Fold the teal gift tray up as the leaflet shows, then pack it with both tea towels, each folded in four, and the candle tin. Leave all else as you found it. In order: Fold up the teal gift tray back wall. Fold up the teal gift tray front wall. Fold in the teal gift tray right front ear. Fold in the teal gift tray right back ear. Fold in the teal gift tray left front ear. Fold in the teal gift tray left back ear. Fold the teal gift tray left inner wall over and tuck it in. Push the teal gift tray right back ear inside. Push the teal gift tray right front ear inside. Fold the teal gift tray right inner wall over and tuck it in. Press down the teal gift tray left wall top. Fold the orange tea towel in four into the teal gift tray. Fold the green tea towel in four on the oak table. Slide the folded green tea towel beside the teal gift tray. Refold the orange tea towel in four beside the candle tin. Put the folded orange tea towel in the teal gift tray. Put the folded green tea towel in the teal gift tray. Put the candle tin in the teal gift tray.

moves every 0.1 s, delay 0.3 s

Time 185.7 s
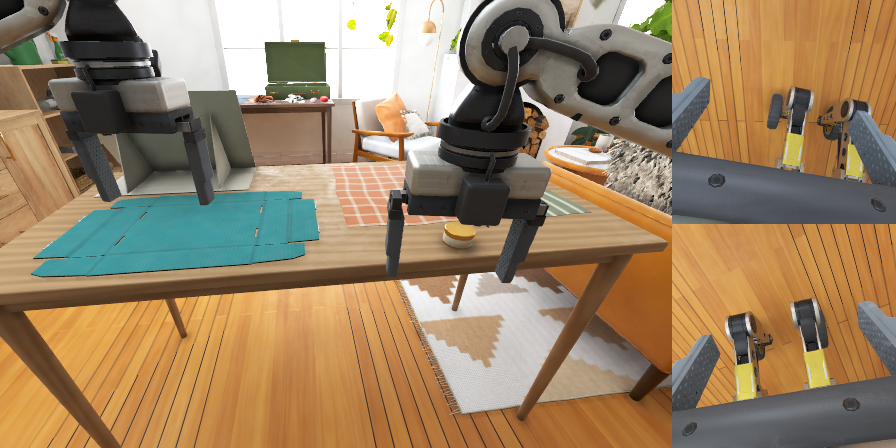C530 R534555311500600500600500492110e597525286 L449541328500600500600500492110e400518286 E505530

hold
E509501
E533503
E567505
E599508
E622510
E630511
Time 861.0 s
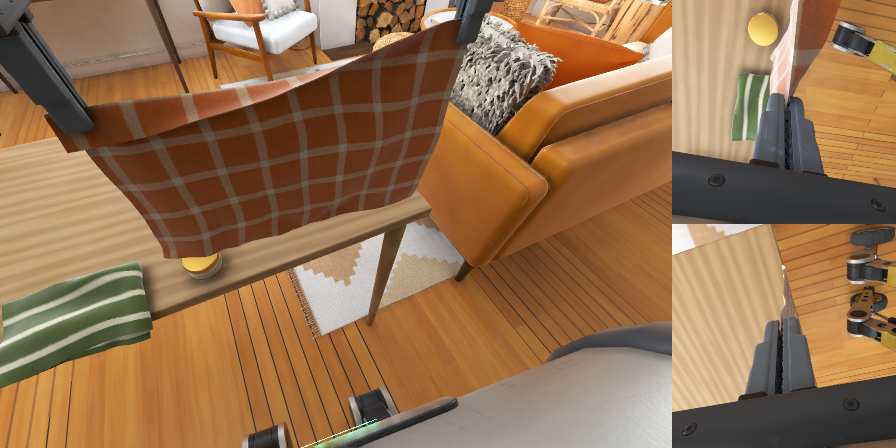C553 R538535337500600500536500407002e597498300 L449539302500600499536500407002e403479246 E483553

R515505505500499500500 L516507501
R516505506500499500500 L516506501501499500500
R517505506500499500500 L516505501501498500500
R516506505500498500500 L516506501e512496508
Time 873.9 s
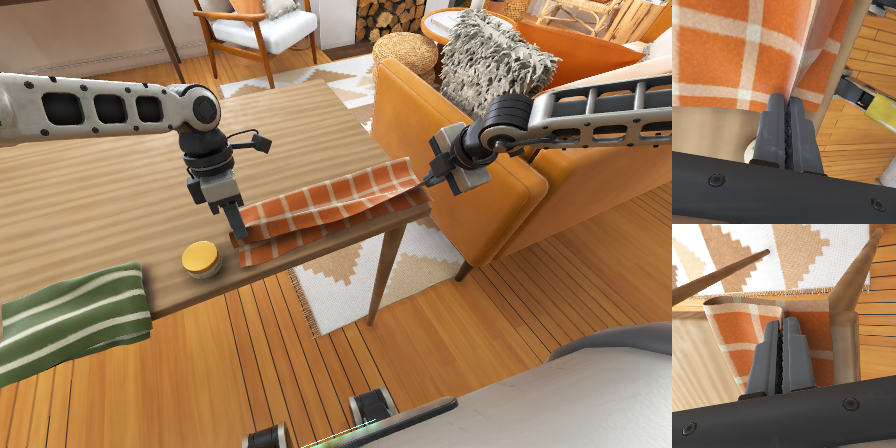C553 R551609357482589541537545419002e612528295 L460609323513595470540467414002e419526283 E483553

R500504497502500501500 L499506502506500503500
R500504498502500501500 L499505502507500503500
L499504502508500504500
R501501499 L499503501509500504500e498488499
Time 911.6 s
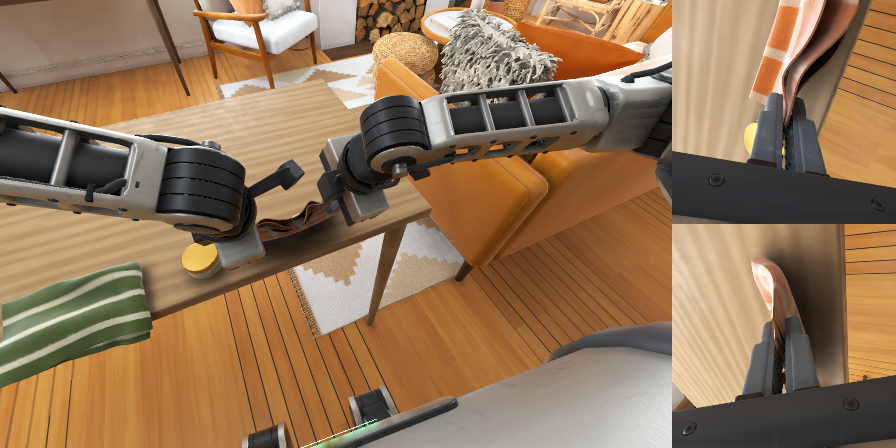C553 R500594329469589533537543418005e589541313 L467594314487590541538543418004e409518277 E483553

R498480505492500496500 L497481505492500496500
R498479504493500497500 L498480504492500497500
R499480502493500497500e493485504 L499480503493500497500
R500480501493500497500e492486504 L499480501494500497500
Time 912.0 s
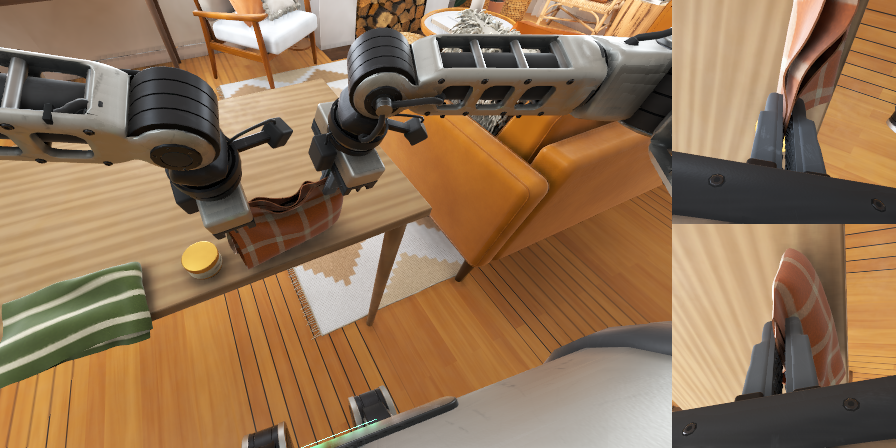C553 R499586331475594522539531414005e585536315 L466586316492595531540532414004e406514274 E483553

R500479501493500497500 L499480500494500497500e499492497
R500479500493500497500 L500479500493500497500e501491498
R500480500494500497500 L501479501493500497500
R500484500495500497500 L500484500494500498500
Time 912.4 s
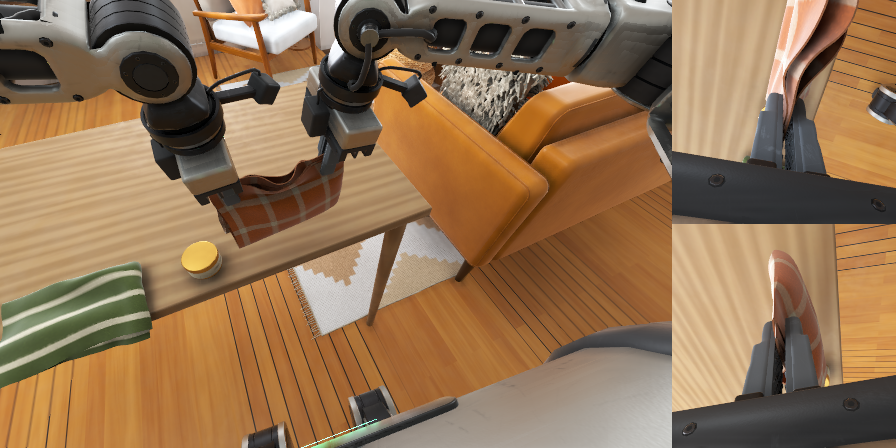C553 R498577332479597512541520411005e581530317 L466577318497598521541520411004e405511272 E483553

R499488500496500498500 L500488500496500499500
R500494499
L500498500
L500500500
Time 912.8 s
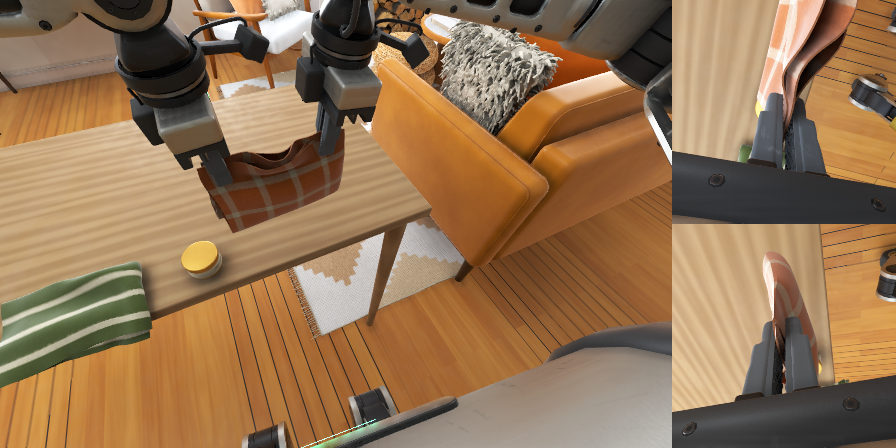C553 R498568332483598504541510410005e578526318 L466568318501599511541510410004e405508271 E483553

L500500500500500499500
hold
hold
hold
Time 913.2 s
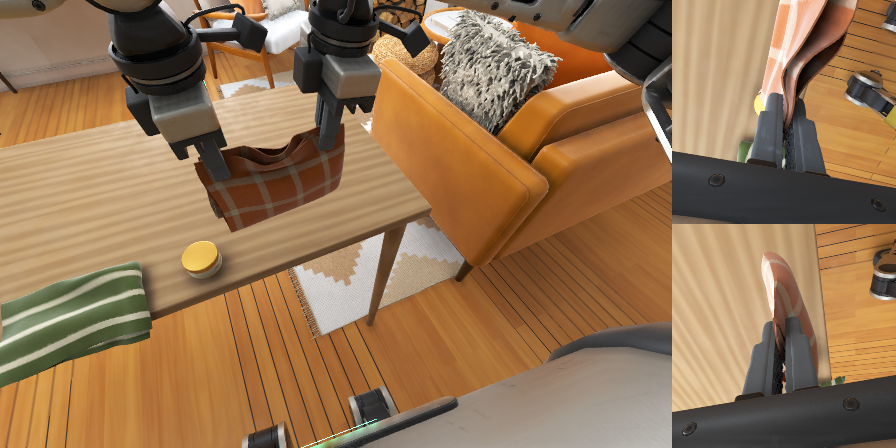C553 R498567332484599502541509409005e577525319 L466567318501600510541508409004e406508271 E483553

hold
hold
hold
hold
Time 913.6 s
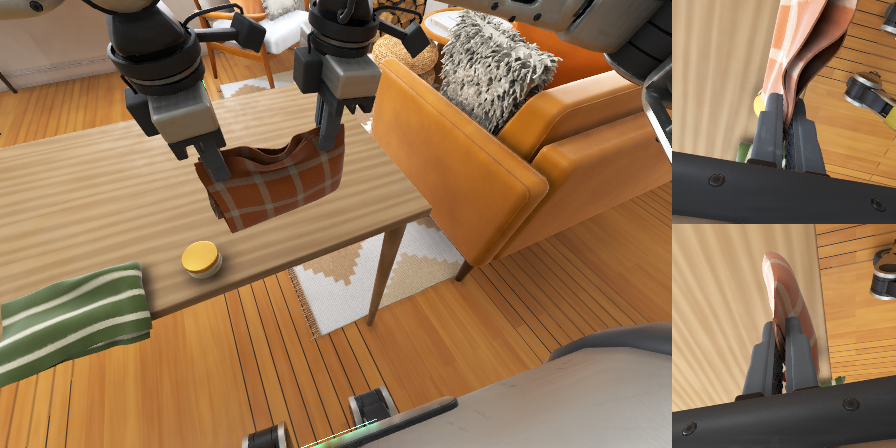C553 R498567332484599502541509409005e577525319 L466567318502600510541508409004e405508271 E483553

B500500503
B500500510
B500500517
B500500524
R499500500 B500500531
B500500537
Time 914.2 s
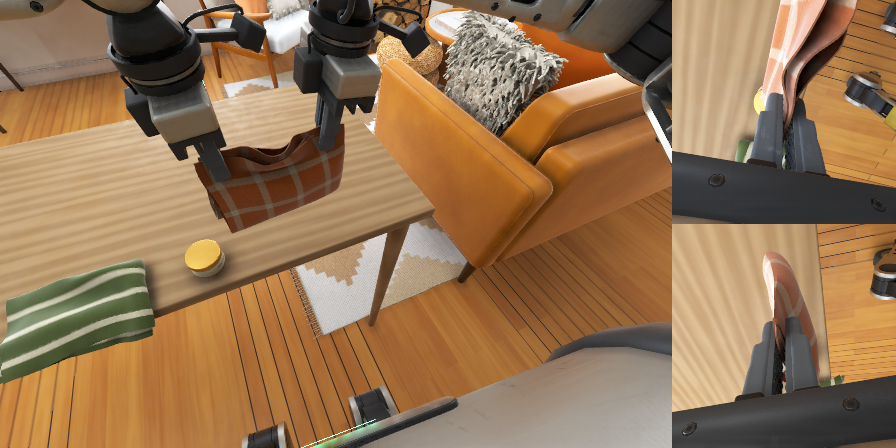C553 R498567332484599502541509409005e578525318 L466567318502600510541508409004e406508272 E483553

L499500500 B500500543
B500500549
B500500555
R499500500 B500500560
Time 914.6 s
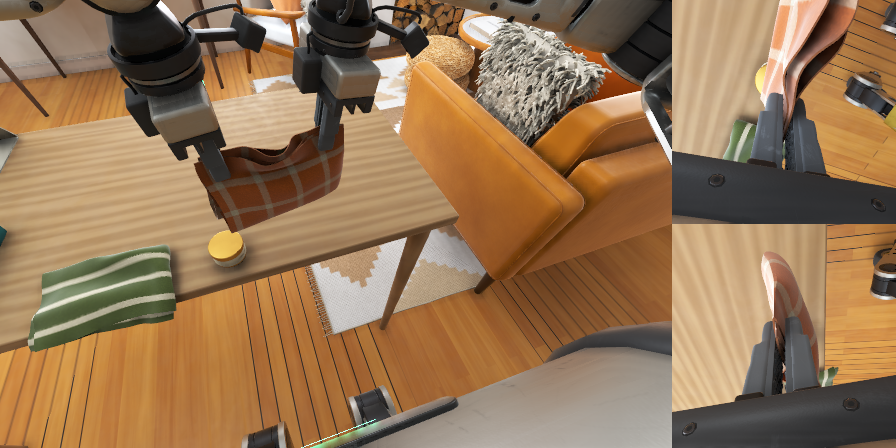C553 R498567332484599502541509409005e579525317 L466567318502600510541508409004e406508273 E483553

B500500565
L500500499 B500500569
B500500572
R500500500500499500500 B500500576
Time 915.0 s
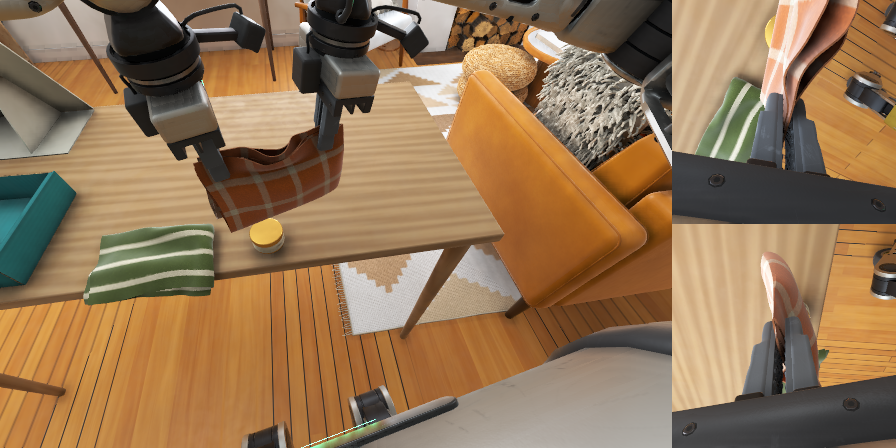C553 R498567332484599502541508409005e579525317 L465567318502600510541508409004e406508274 E483553

L499500500 B500500579
B500500581
B500500582
B500500584
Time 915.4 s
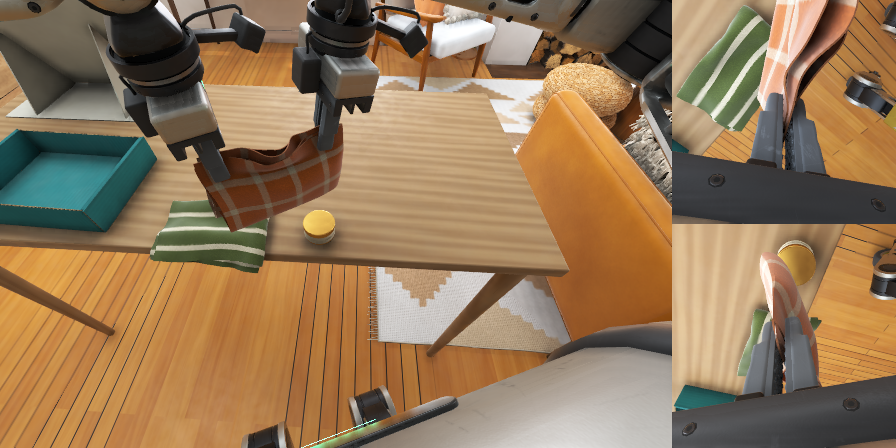C553 R498567332484599502542508409005e580525316 L465567317502600510541508409004e407508274 E483553

B500500584
B500500584
B500500583
B500500582
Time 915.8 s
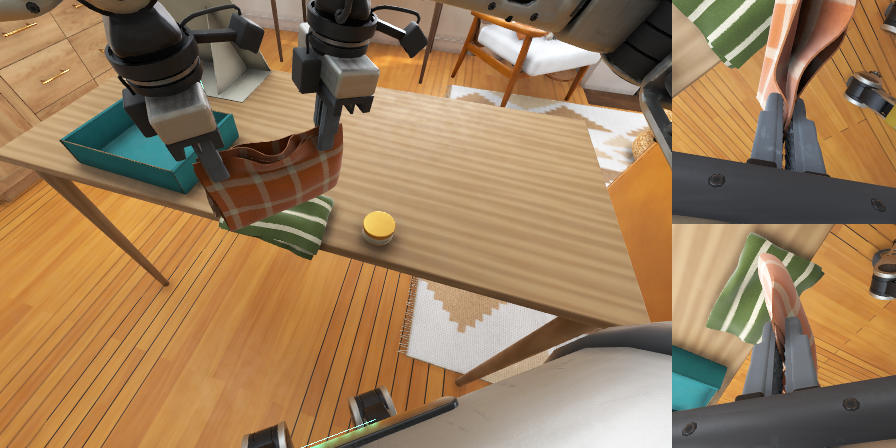C553 R498567332484599501542508409005e580525316 L465567317502600510541508409004e407508274 E483553

B500500580
B500500578
B500500575
B500500571
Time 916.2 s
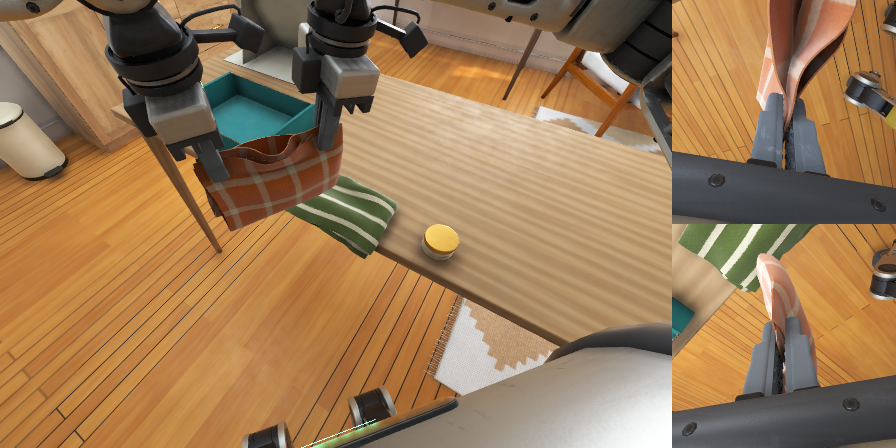C553 R498567332484599501542508409005e580525316 L465567317502600510541508409004e406508274 E483553

B500500566
B500500562
L501500500 B500500557
B500500552
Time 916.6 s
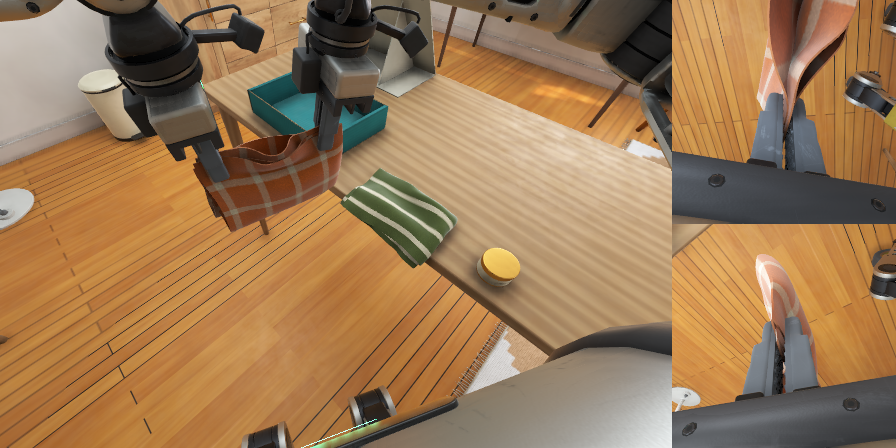C553 R498567332484599501542508409004e579525317 L465567317502600510541508409004e406508274 E483553

B500500546
B500500540
B500500534
R501500500 B500500528
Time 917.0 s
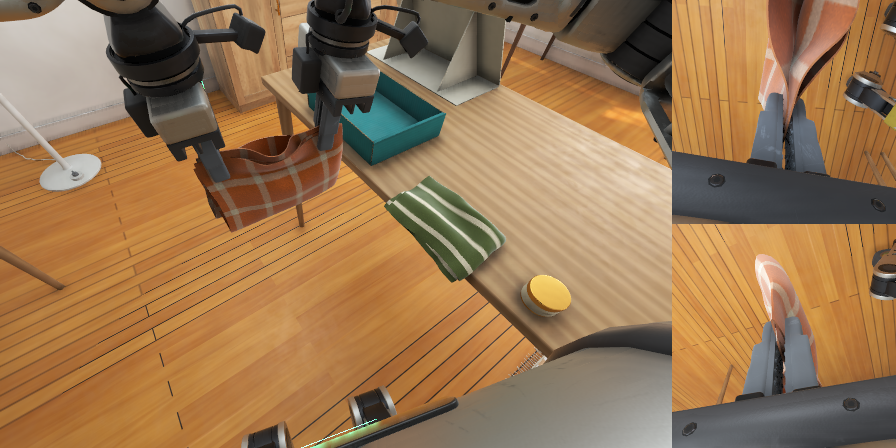C553 R498567332484599502542508409004e578525317 L465567317502600510541508409004e406508273 E483553

B500500521
B500500513
R501500500 L501500501 B500500506
B503500501
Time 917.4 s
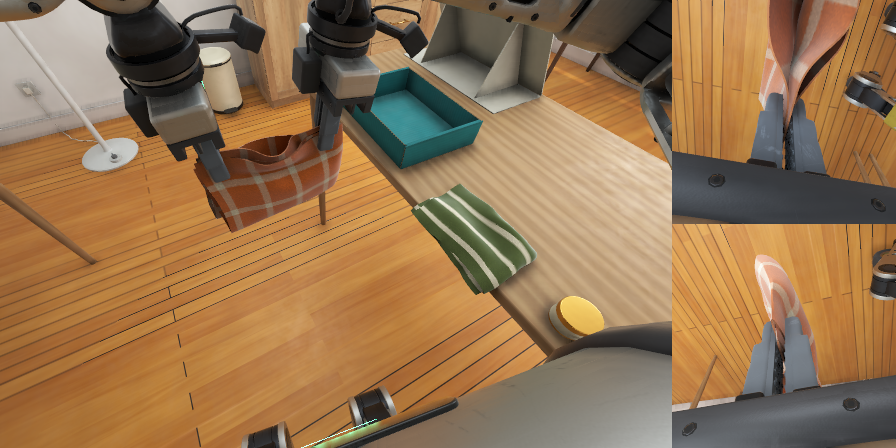C553 R498567332484599502542508409004e578525318 L465567317502600510541508409004e405508272 E483553

B512500500
R500500501500500500500 B523500500
B533500500
B542500500
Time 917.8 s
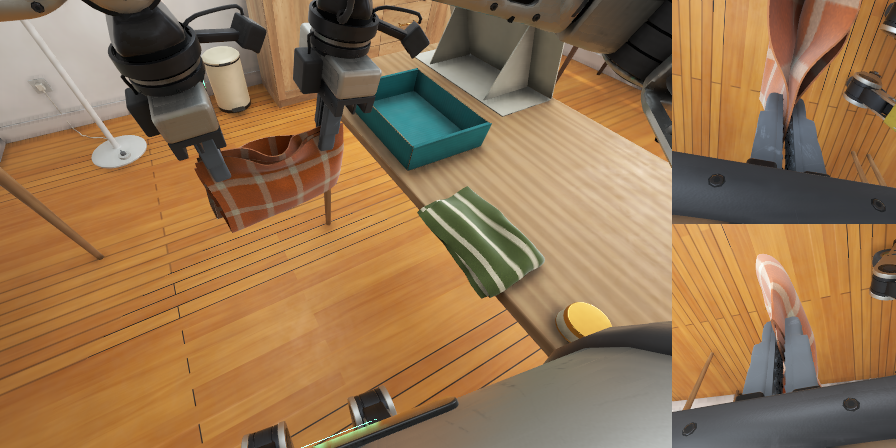C552 R498567332484599502542509410004e577525319 L466567318502599510541508409004e405508271 E483553

L500500500 B550500501
B557500501
B562500500
B566500500
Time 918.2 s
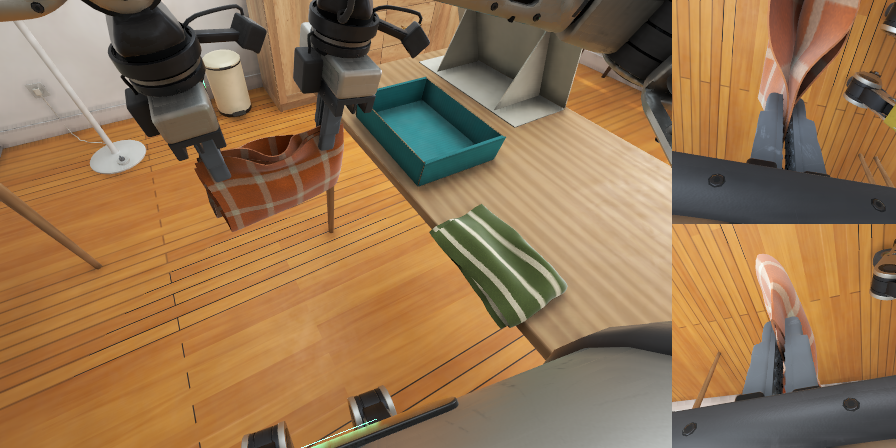C553 R498567333484599502542509409004e578525316 L466567318502599510541508409004e406508269 E483553

B567500500
B567500501
B565500501
B562500500
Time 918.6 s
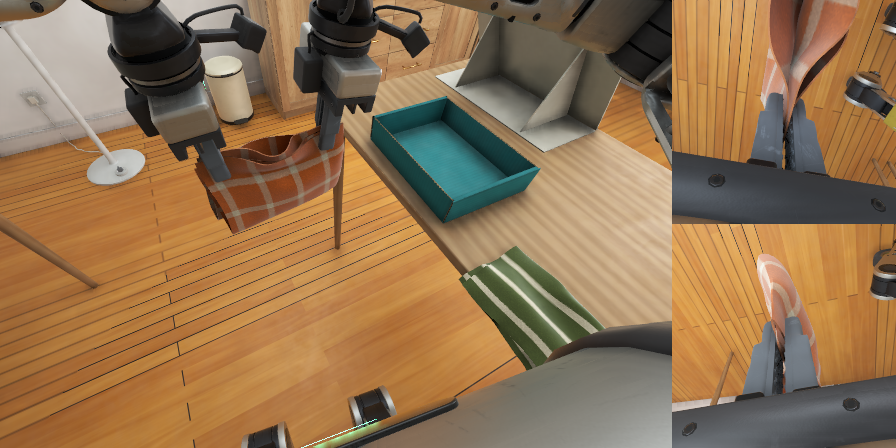C553 R498567332484599502542509409004e578525315 L466567318502600510541508409004e406508268 E483553

B556500500
B549500500
B542500500
B533500500
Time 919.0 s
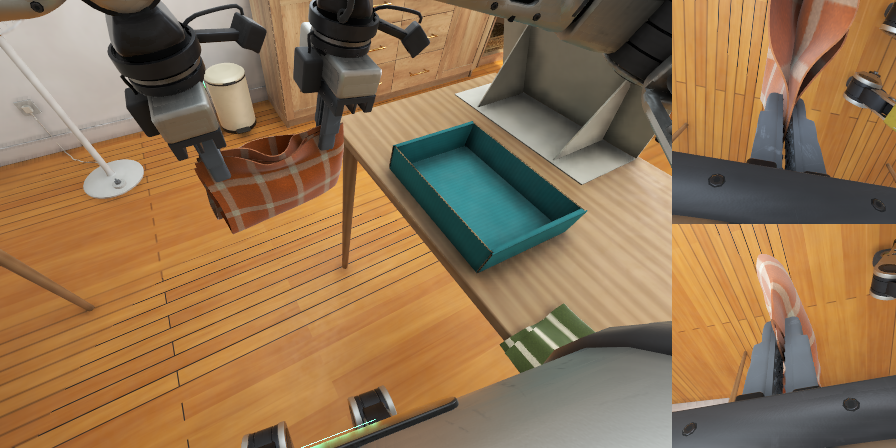C553 R498567332484599502542508409004e578525315 L466567318502600510541508409004e406508268 E483553

B522500500
B511500500
B503500498
B500500492
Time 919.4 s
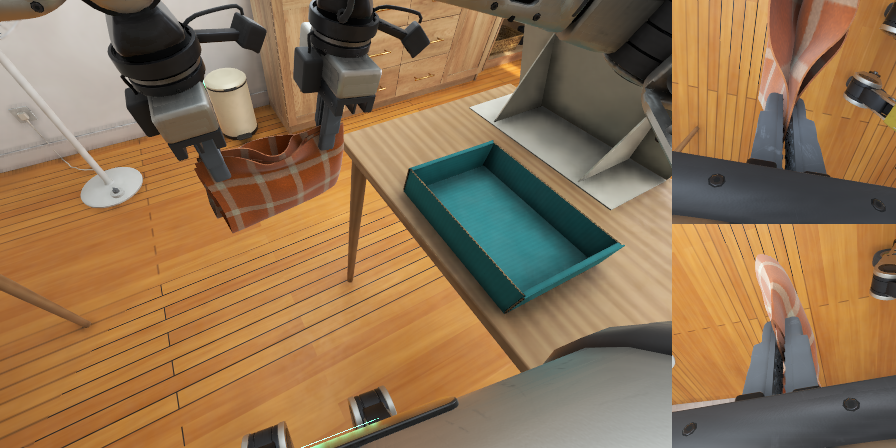C553 R498567332484599501542508409004e578525317 L466567317502600509541508409004e406508270 E483553

B500500484
B500500474
R501500500 L501500501 B500500465
B500500457
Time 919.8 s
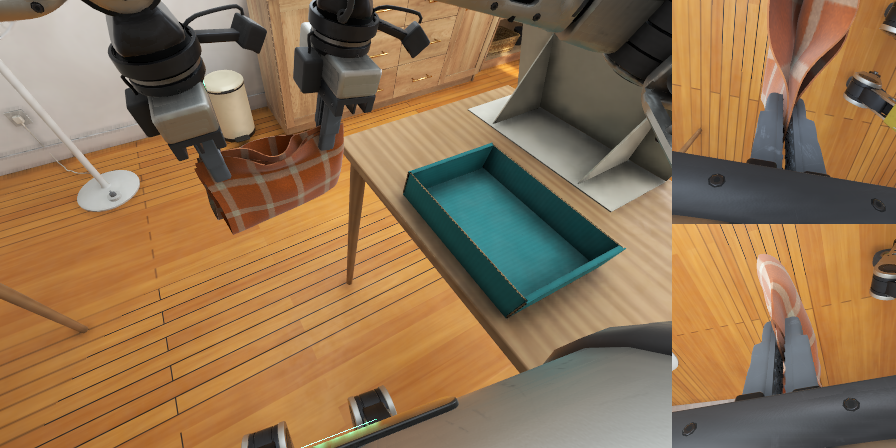C553 R498567332484599502542508409004e577525319 L466567318502600510541508409004e405508271 E483553

B501500450
B501500443
R500500500500501500500 B500500437
R501500500 B500500432
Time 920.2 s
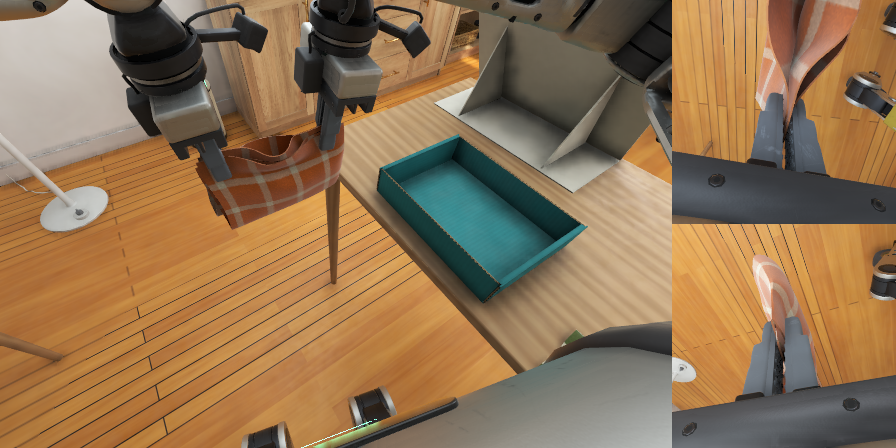C553 R498567332484599502542509409004e575525320 L466567318502600510541508409004e405508270 E483553

B500500427
B500500423
L501500500500501500500 B500500421
B500500419
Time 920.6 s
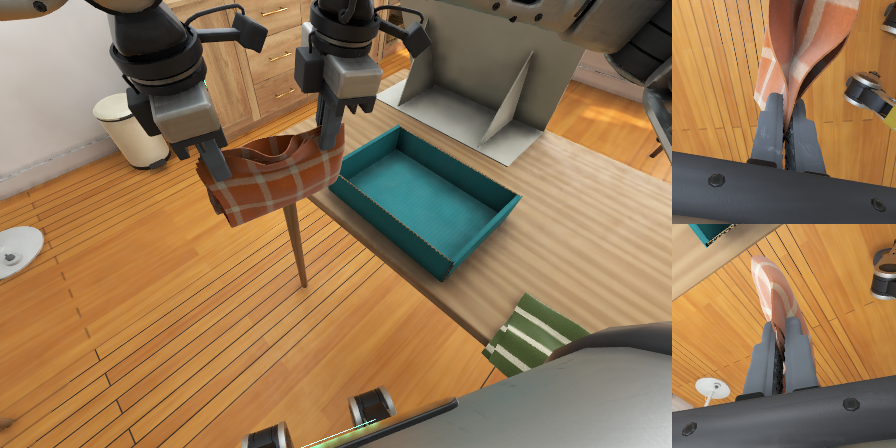C553 R499567332484599502541509409004e575525321 L466567318502600510541508409004e404508269 E483553

B500500418
B500500419
B500500420
B500500422
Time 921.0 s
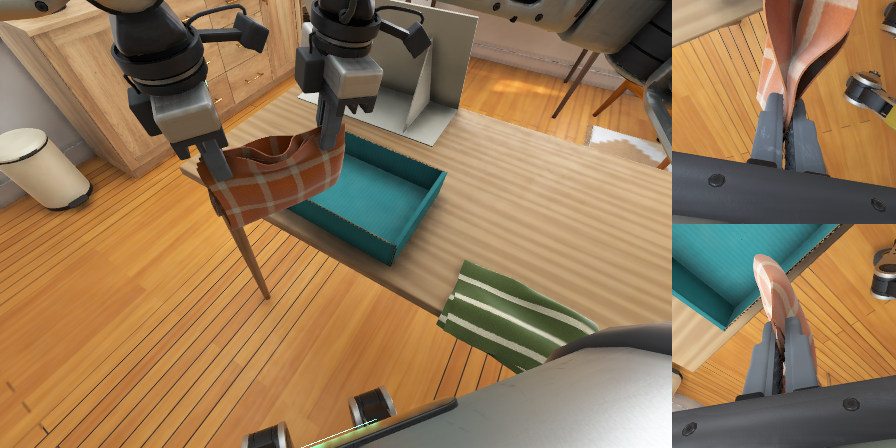C553 R499567332484599502541509409004e574525321 L466567318502600509541508409004e404508268 E483553

B500500425
B500500430
B500500435
B500500441
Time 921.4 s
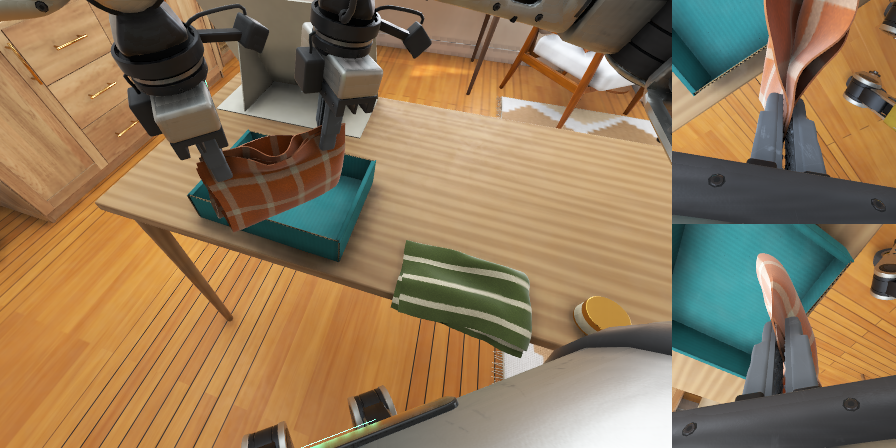C553 R499567332484599502541509409004e575525320 L466567318502600509541508409004e404508269 E483553

B500500447
L499500500 B500500454
B500500462
R499500500 B500500471
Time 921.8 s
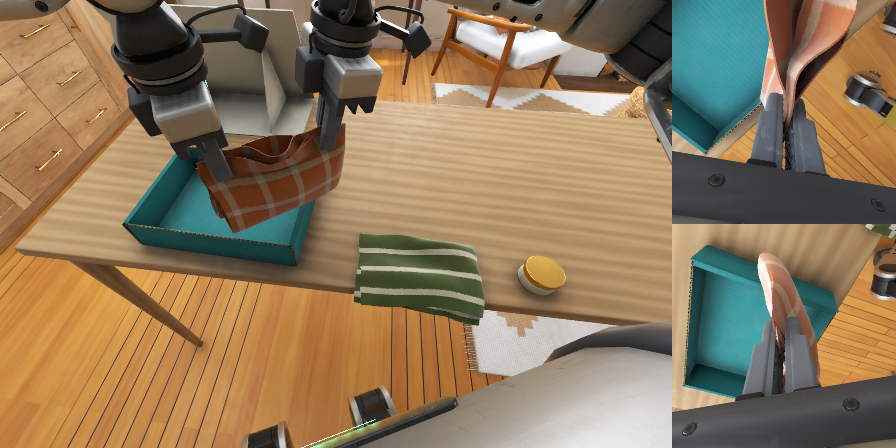C553 R499567332483599502541509409004e575525320 L466567318502600509541508409004e405508270 E483553

B500500480
L499500499 B500500488
R499500500
hold
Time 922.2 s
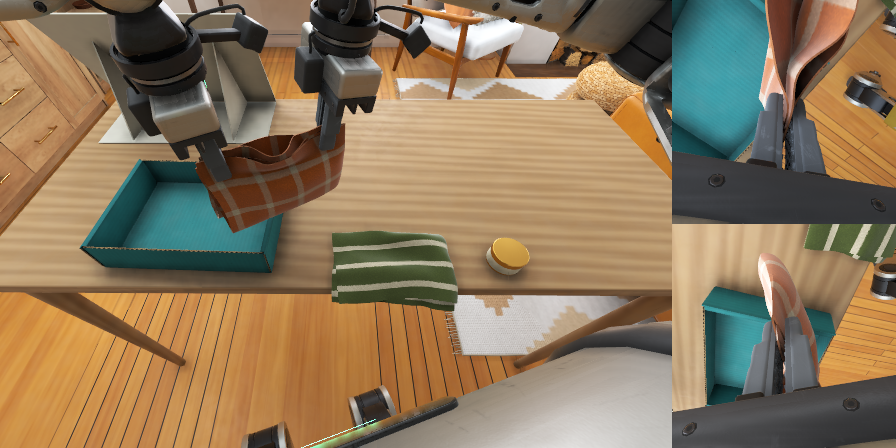C553 R498567332484599502541509409004e577525319 L466567318502600510541508409004e405508271 E483553

hold
hold
E501500
E515500
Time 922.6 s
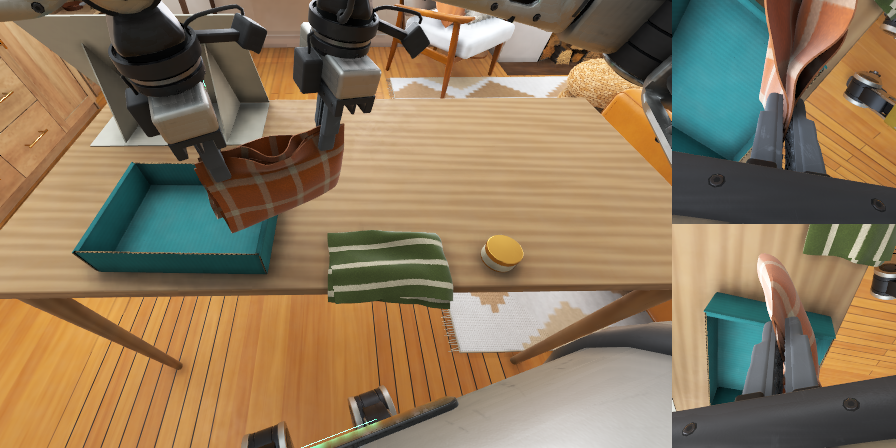C553 R498567332484599502541508409004e577525319 L466567318502600510541508409004e405508271 E483553

E542500
E575500
E600500
E607500
E594500
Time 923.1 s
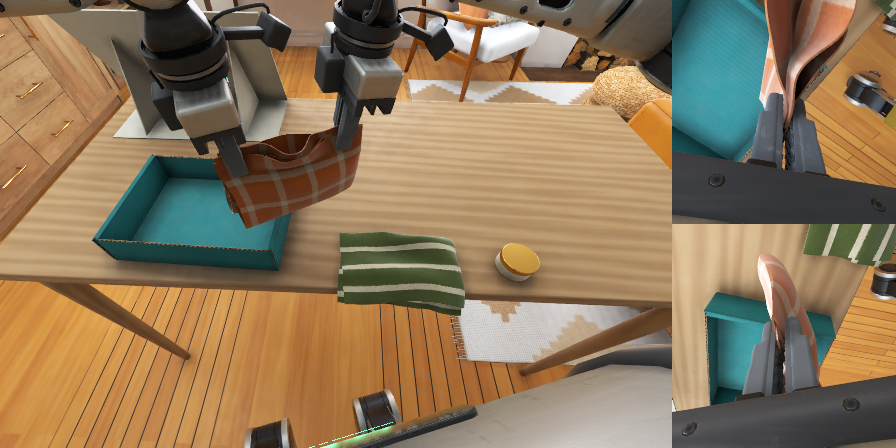C553 R508567332484599503532509406004e585525311 L474567321503600509532508406004e410508281 E488553

E563500
hold
hold
hold
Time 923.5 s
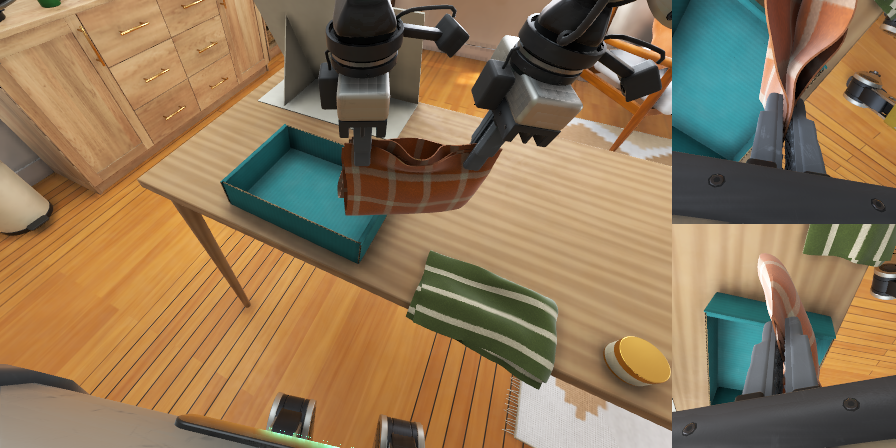C553 R551567321487599510490509401004e612525269 L515567324506600507490508401004e440508315 E513553

hold
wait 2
R492500507500503500500 L494500511500503500500
R485500515500506500500 L487500522500506500500
R481500519500507500500 L483500527500507500500
